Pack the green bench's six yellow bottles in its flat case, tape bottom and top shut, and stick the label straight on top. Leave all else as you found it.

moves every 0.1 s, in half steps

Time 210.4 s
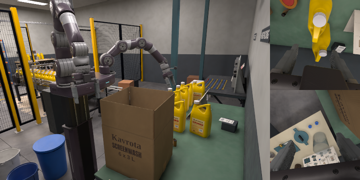C517 R443566426508599489579500561094e408458469 L580603592532591473563501578075e511505590

L498554501
L496518500
hold
hold
hold
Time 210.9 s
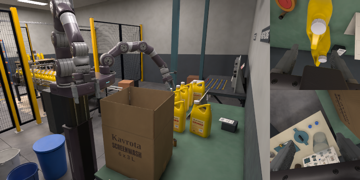C517 R443566426508599489579500561094e408458469 L580610592533591473563500578075e512510591

hold
hold
L500498500
hold
hold
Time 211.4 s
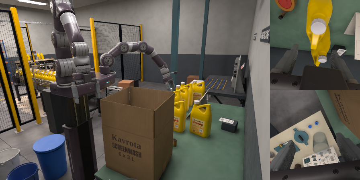C517 R443566426508599489579500561094e408458469 L580610592533591473563500578075e513511591

hold
L497536499
L498574501
L499582503
L499566503
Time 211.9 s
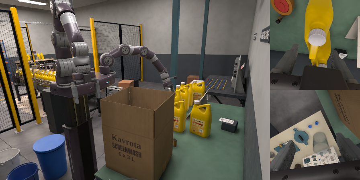C517 R443566426508599489579500561094e408458469 L581623593532591473563501578075e515520592

L497552502501498497500
L496544500
L496542500
L497540499
L498524501
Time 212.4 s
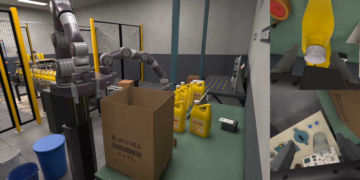C517 R443566426508599489579500561094e408458469 L580636593533591474562500578075e516532592

hold
L497498499
hold
hold
L497496499500500500460
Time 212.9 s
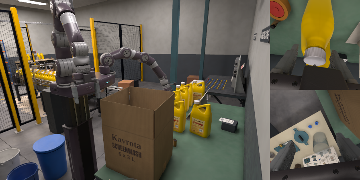C517 R443566426508599489579500561094e408458469 L580636593533591474562500578075e516533592

L497498499500500500460
L497498499500500500460
L496498498500500500460
L496498498500500500490
L496498498500500500490
L497498499500500500490
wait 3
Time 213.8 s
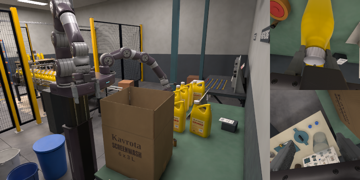C517 R443566426508599489579500561094e408458469 L581636593533591474562500578044e516533593

hold
L505492493
L516486484
L529480474
L538474466
L543472463
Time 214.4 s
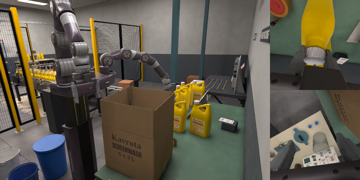C517 R443566426508599489579500561094e408458469 L585634589532591474562500579044e518533589

L540474465
L529474474
L519470482
L514466487
L511456491
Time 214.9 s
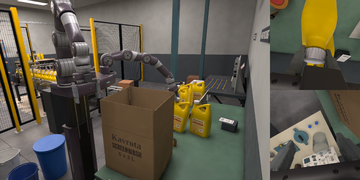C517 R443566426508599489579500561094e408458469 L592631584531592475562500578044e520534585

L507440496
L502422499
L494394506
L493390504
L497380502
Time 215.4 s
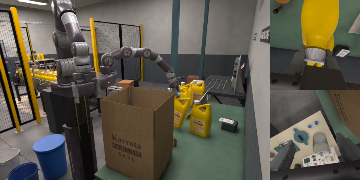C517 R443566426508599489579500561094e408458470 L592617583532591474562501578044e519521585

L497380499
L500366500497500495500
L500360500495500491500
L498354501492500486500
L497354502489500481500
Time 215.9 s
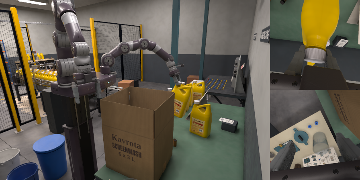C517 R444566426508599489579501561094e408458469 L593591583534589472562501578044e513502585

L496356500483500475500
L497360499481500472500
L497362499478500471500
L495366499479500473500
L488378491485500479500
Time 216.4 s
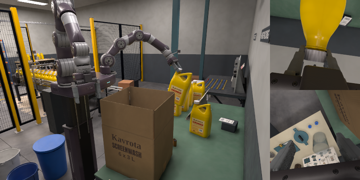C517 R443566426508599489579500561094e408458469 L594562582551575459562501578044e503487587

L478392483
L467400468496498493500
L457404453497496495500
L444404440498496497500
L436404433499496498500
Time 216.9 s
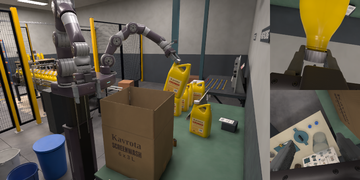C517 R444566426508599489579501561094e408458469 L587542573556572458560500580044e490473580

L431404434
L431406436499496498500
L433406440498496497500
L432406443498496497500
L428406447498496497500
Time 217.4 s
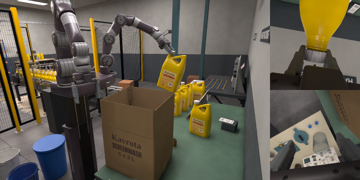C517 R443566426508599489579500561094e408458469 L571524556558571460556501583044e471460571

L424406449501496497500
L423406452502496499500
L425408455502496503500
L434418462503496505500
L443428470503496505500
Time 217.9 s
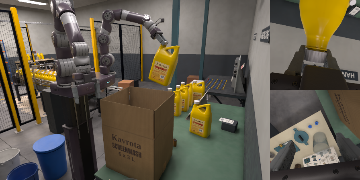C517 R443566426508599489579500561094e408458469 L554506544556574464553501585044e451455567

L460442479504496502500
L471452487503498501500
L483466494502500499500
hold
L492478502
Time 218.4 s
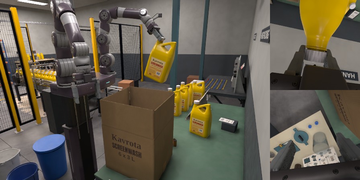C517 R443566426508599489579500561094e408458469 L549501540554577467551501586044e447454567

hold
hold
hold
hold
hold
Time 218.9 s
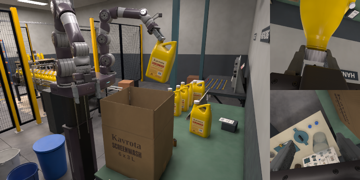C517 R443566426508599489579500561094e408458469 L549500540555577467551501586044e447454567

hold
hold
hold
B500498500
B499496500
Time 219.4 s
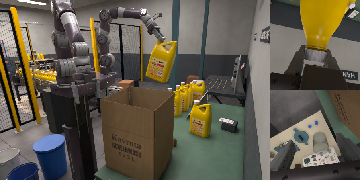C517 R443566426508599489579500561094e408458469 L549500540555577467551501586044e447454566

B499494500
B499493500
B498492500
B498491500
B498491500
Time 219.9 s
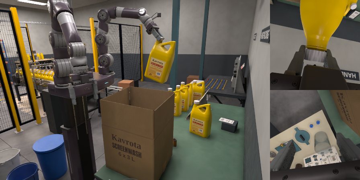C517 R440566422508599489579500561094e405458466 L546500537555577467551501586044e444454564

L490482503 B498490500
B498490500
B498489500
B498490500
B498491500
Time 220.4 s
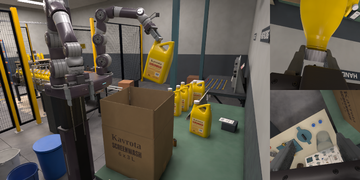C517 R437566419508599489579500561094e402458462 L543500533555577467551500586044e441454560

B498492500
R494498501 B498492500
B499494500
L489482502501500497500 B499496500
B500497500
